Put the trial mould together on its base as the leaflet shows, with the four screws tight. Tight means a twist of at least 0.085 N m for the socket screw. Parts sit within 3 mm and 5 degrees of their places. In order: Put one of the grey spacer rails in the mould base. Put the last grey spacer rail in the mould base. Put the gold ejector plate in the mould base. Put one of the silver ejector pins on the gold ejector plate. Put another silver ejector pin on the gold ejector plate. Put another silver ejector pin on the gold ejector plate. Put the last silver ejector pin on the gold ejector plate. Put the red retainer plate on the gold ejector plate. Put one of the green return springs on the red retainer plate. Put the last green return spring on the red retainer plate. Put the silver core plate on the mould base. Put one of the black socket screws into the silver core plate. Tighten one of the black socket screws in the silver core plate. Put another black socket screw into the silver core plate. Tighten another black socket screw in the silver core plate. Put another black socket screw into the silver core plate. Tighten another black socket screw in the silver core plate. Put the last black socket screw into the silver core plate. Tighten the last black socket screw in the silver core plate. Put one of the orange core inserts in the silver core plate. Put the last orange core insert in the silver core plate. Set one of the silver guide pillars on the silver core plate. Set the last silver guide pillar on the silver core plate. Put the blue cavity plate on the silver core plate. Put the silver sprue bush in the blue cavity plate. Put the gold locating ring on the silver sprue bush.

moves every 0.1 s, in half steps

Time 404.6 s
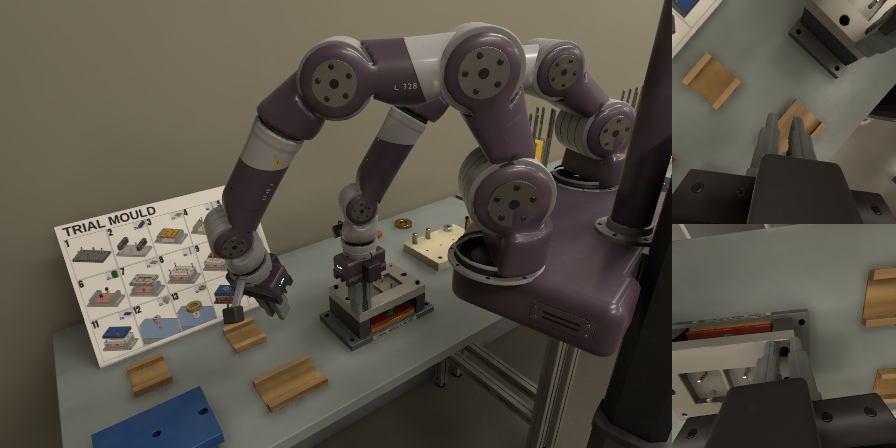C526 R506641436500600500426500432014e549529443 L468627418518591537590500456014e501520392

R504498503500388502500
R504498501500388500500
R502498500500414500500
R502498498500456500500
hold
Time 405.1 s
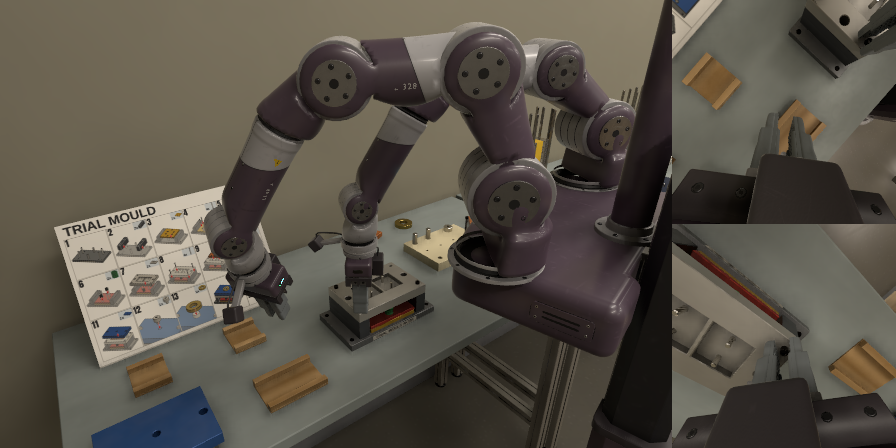C526 R507641436500600500488500401014e549529443 L468627418518591537590500456014e501520392

hold
hold
R504498501500502502486
hold
R502498500500500500500
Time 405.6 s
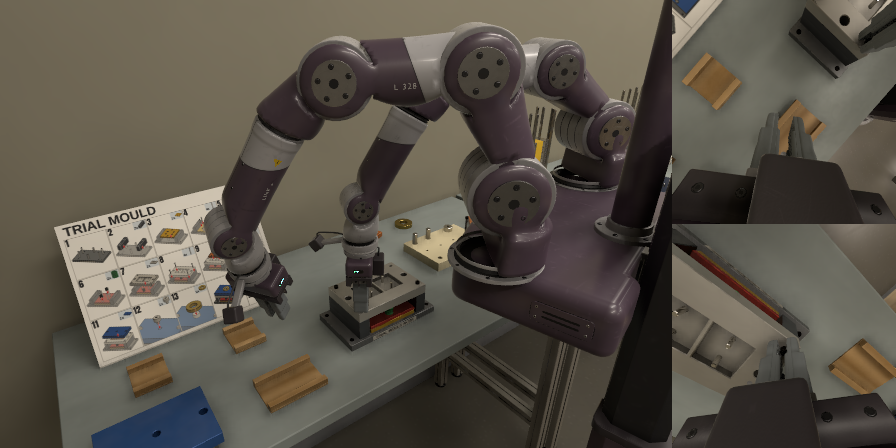C526 R507641436499600500488500401008e550528443 L468627418518591537590500456014e501520392

hold
R502498500500524500500
R502498500500566500500
R502498500500598500500
R502498500500608500500
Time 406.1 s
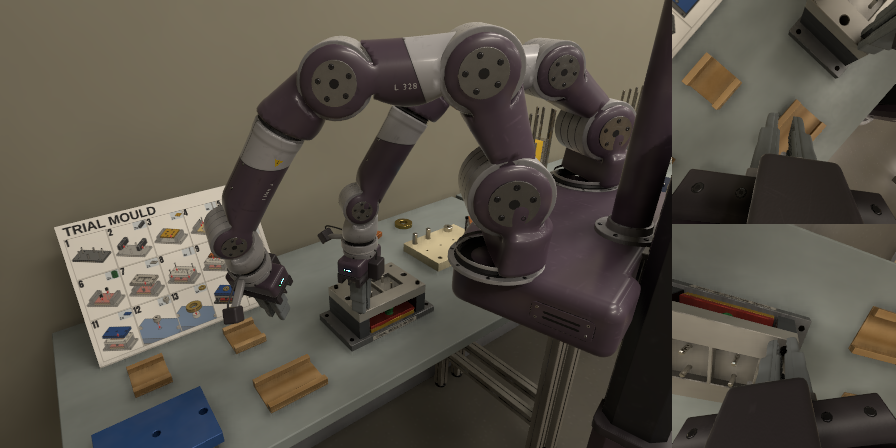C526 R507641436500600500441500419008e549529443 L468627418518591537590500456014e501520392

R502498500500608500500
R502498500500608500500
R502498502500610500500
R502498500500610500500
R502498500500610500500
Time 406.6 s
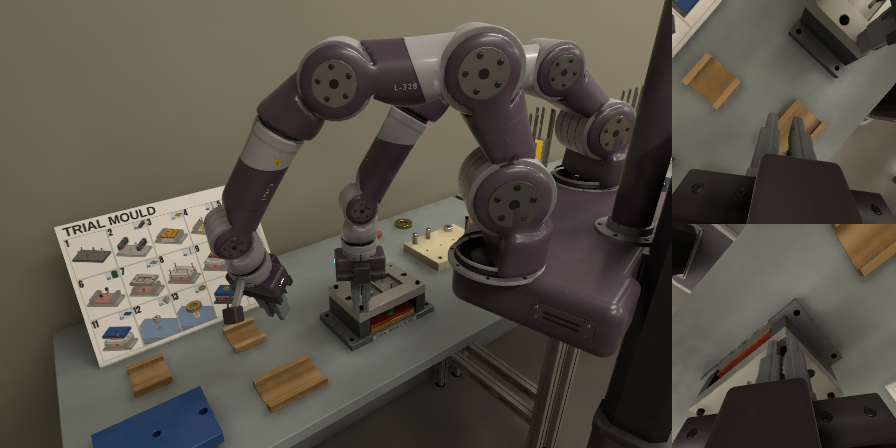C526 R506641436500600500400500505008e549529443 L468627418518591537590500456014e501520392

R502498500500608500500
R504498501500610500500
R504498501500610500500
R504498501500610500500
R504500501500610500500
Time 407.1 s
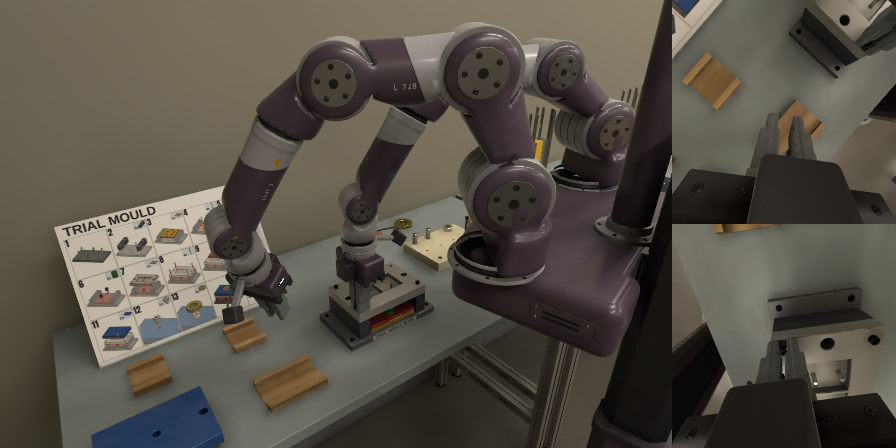C526 R506641436500600500450500587009e549529443 L468627418518591537590500456014e501520392

R504500501500610500500
R504500501500610500500
R504498499500592500500
R502498500500560500500
R502498500498532502500
